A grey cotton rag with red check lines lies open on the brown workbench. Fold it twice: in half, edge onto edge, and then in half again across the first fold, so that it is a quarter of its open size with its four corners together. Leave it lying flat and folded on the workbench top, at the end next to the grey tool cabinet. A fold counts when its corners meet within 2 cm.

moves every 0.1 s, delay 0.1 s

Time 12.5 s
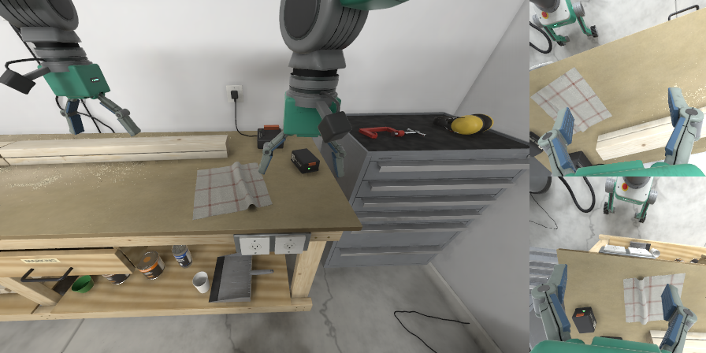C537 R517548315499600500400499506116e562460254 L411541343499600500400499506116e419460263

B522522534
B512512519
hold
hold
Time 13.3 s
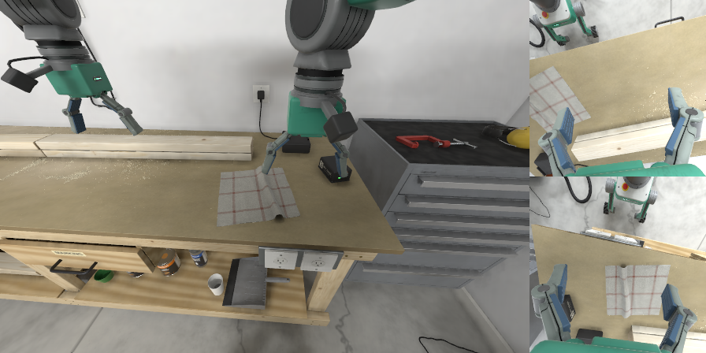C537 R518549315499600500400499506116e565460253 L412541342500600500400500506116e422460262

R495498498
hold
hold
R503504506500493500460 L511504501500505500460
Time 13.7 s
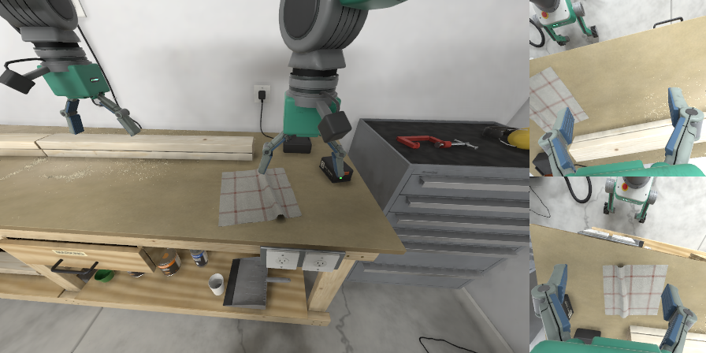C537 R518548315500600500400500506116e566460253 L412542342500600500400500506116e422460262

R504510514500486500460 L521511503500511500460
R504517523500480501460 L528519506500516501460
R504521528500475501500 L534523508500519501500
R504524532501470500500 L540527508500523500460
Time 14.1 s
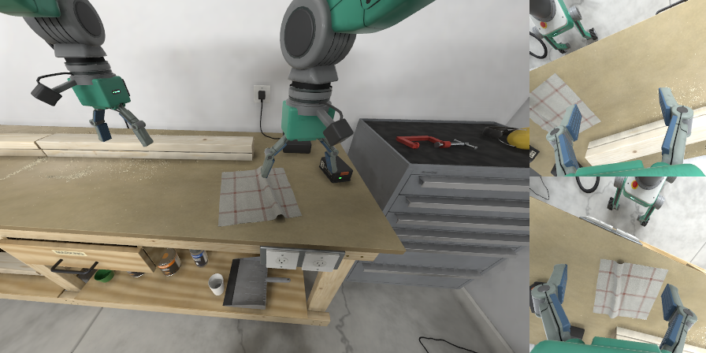C537 R519556324500600499403500477103e568466265 L423550345499600499404500528078e424462267

R503526535501466500460 L543530508500526499460
R503528537501464500460 L545532509501527499500
R504530540501462500462 L547534510501528500500
R504530539501462501500 L548535510500529500500
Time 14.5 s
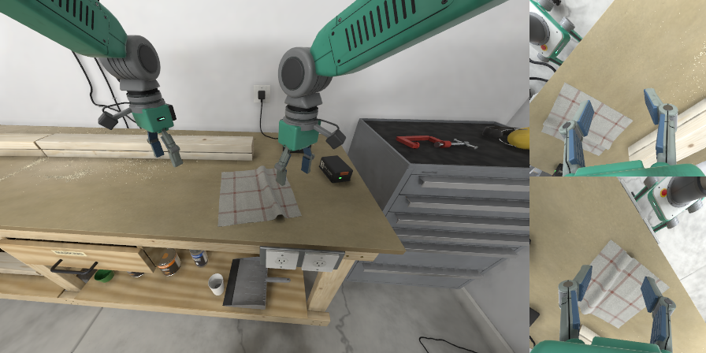C537 R519568341500600499429500429048e571480282 L442565350499600500423500564051e429468277

R504530538501462501500 L547535509500529499500
R504529535501463500500 L543533509501528499500
R503527532501465500500 L539531508501526499500
R503524527501468500500e500541523 L533528506501524500500
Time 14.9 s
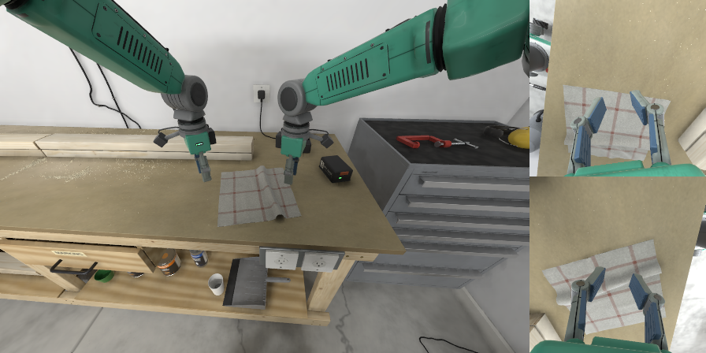C537 R520582357500600499478499402038e571498296 L461581354500600499457500590038e435478289

R503521521501472500500 L527524504501521500500
R502517513501478501500 L518518502501517499500
R500511506501483500500 L508513501500512499500
R500505501501491500500 L502507500500507500500
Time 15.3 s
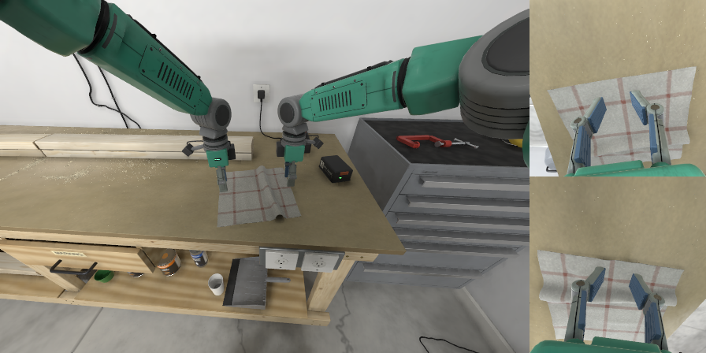C537 R521590364500600499513499401038e571509301 L469590356500600500483500598038e437485295

L500501499
R500499498501500500500
hold
hold
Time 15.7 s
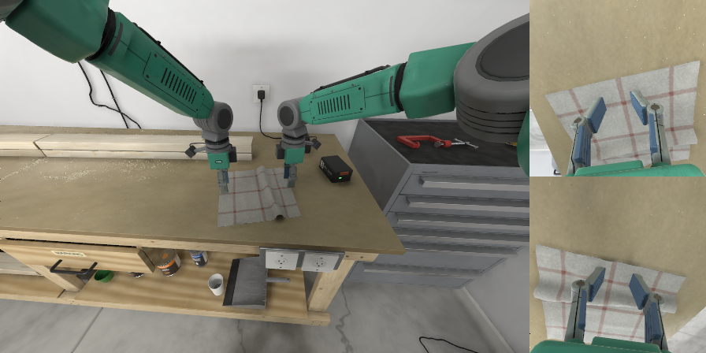C537 R521591364500600500515500401038e571509301 L469591356499600500485500599038e437485295

R501498499
R501497498 L500498498
R501496498 L500497498
L500497498
hold
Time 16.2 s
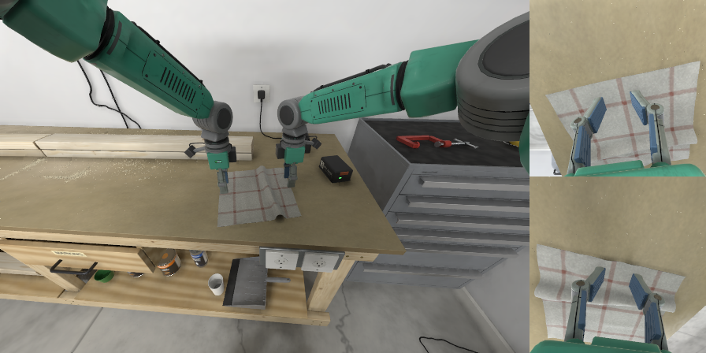C537 R521590364500600500515500401038e571508301 L469590356499600500485500599038e437485295

hold
R498506501 L498506501
R496513503500499500500 L497513502500499500500
R496516503 L497516503
R498514503 L498514502
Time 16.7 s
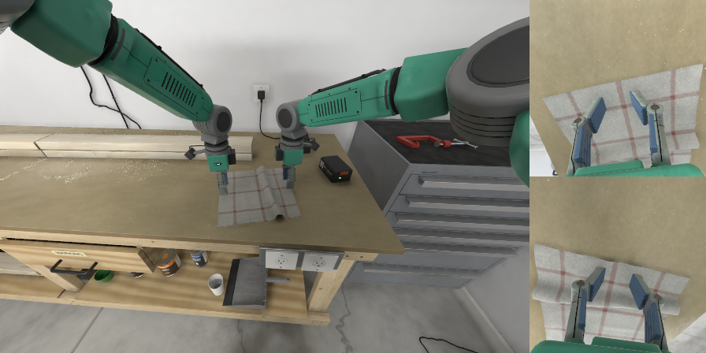C537 R520594365500600500516500401038e569512302 L468594357499600500484500599038e437488297

R500510501 L500509500
R500506499 L500505499
L500502499
R501502498500499500497 L500501498500499500497
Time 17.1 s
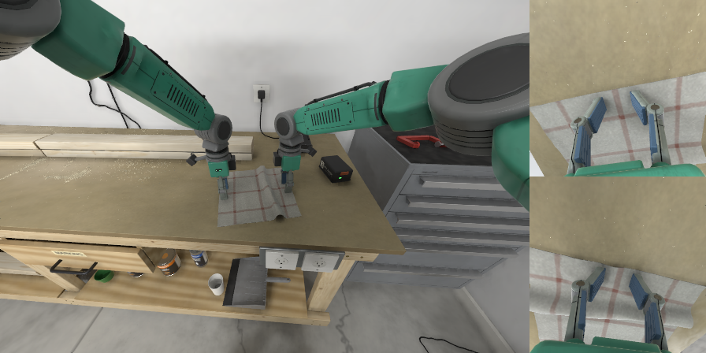C537 R519598367500600500516500401038e568515303 L467598358500600500484500599038e438490299

R501502498500499501500 L500501499500499499500
R501502498500500501494 L500501499500500499494
hold
R500502498499500500490 L501501499500500501497
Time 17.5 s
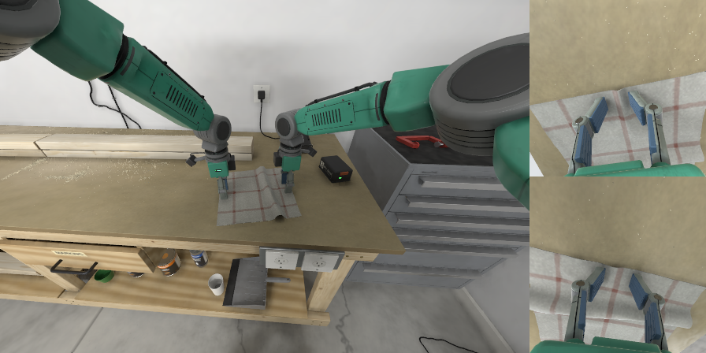C537 R519598367499600501517501401034e569514303 L467599358500600500483500599033e437490299

R500502499 L501501499500500500500
R500502499500500501497 L500501499500500499495
R500502498500500500500 L500501499500500500500
R500502498500500499493 L501501499500500501494
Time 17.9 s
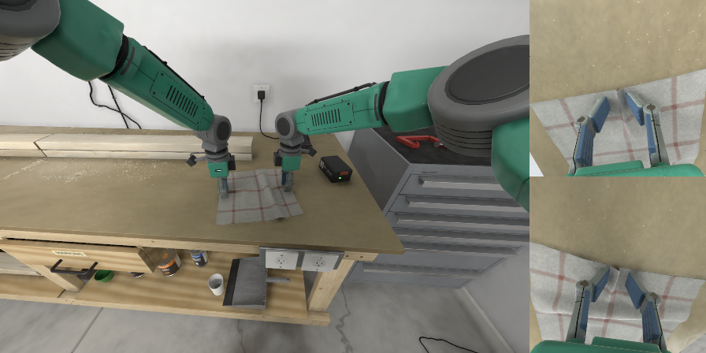C537 R519598367499600500516500401026e569515303 L467599358501600500483500599025e437490299

R500502498500500500500 L501501499500500500500
R501501499500500501490 L500501499500500499490
hold
R500501498500500500495 L500500499500500501495
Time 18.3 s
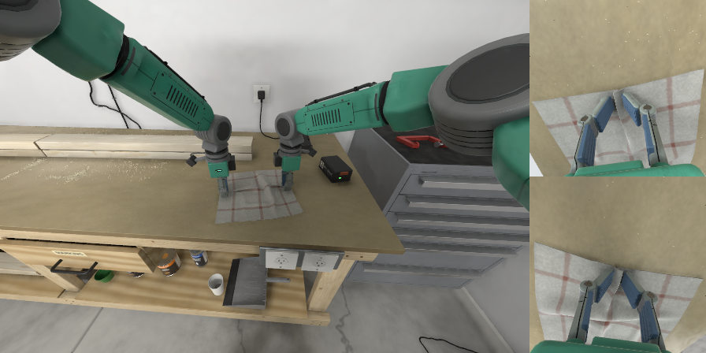C537 R519599367499600500516501401010e569515303 L467599358501600500483500599010e437490299

R500501498499500500495 L500500498500500500495
hold
R500501498500500500500
L501500499500500501500
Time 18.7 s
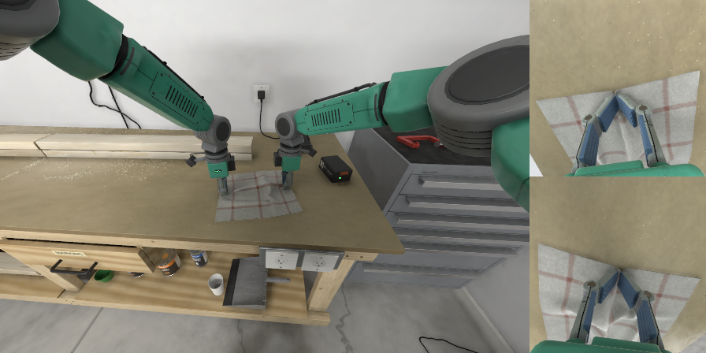C537 R519599367499600500516500401004e569515303 L467599358501600500483500599002e437490299

R501501498500500499490
hold
hold
hold
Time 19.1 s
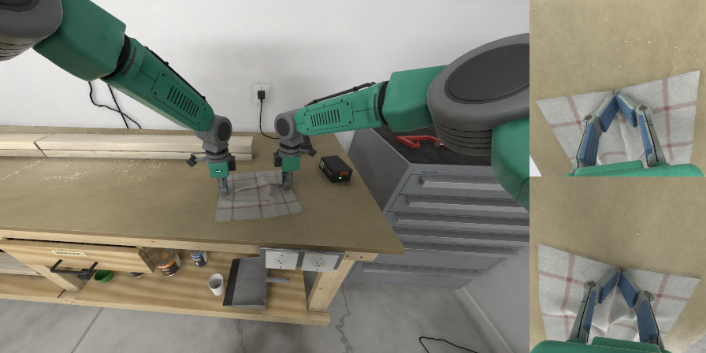C537 R519599367500600500516500401004e568515303 L468599358500600500483500599002e438490299

L500500499500500500536
hold
hold
hold
hold
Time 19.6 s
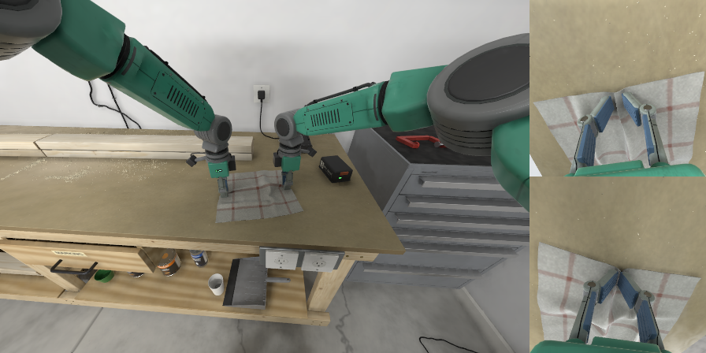C537 R519599367500600500516500401004e568515303 L467599358500600500483500599037e438490299

hold
hold
L500502499500501499500
hold
L500501499500500500500
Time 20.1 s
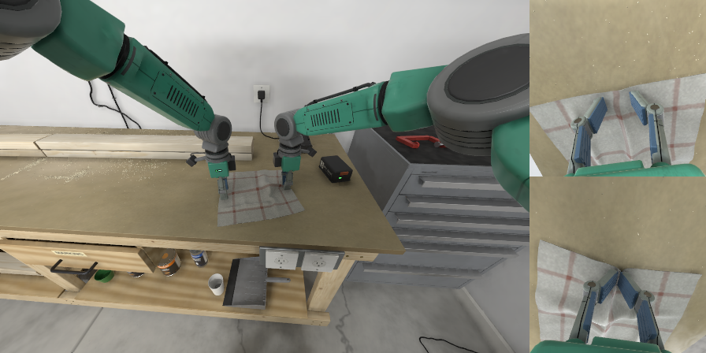C537 R519599367500600500516500401004e568515303 L467599358500600500484500599037e437490299

L501500499
L501498499
L500496499500500500511
L500496499
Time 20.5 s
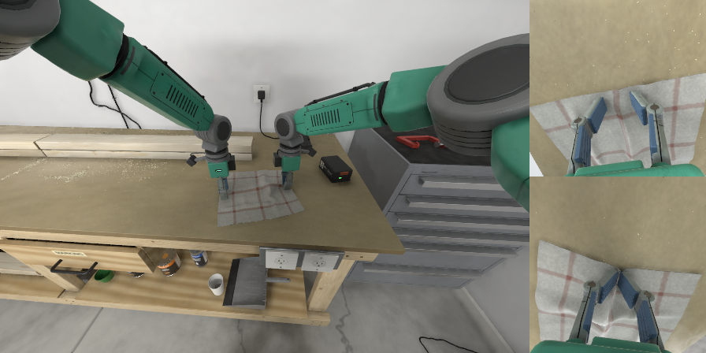C537 R519599367500600500516500401004e568515303 L467598358500600500483500599038e437490299

hold
L501499499
L501501499
L501502499
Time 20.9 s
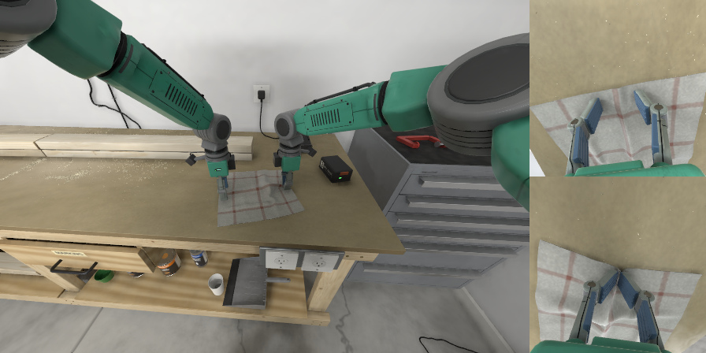C537 R519599366500600500516500401004e568515303 L467598358500600500483500599049e437490299

L500502499
hold
L500502499500500500497
hold
L500502499500500500504
hold
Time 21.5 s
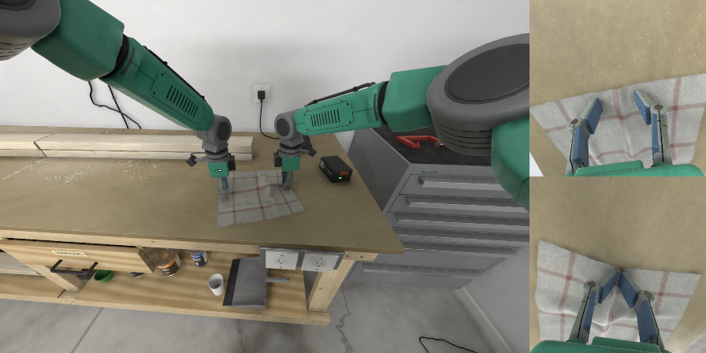C537 R519599367500600500516500401004e568515303 L467599358500600500483500599049e437490299

L500502499500500500504
hold
L500502499500500500505
hold
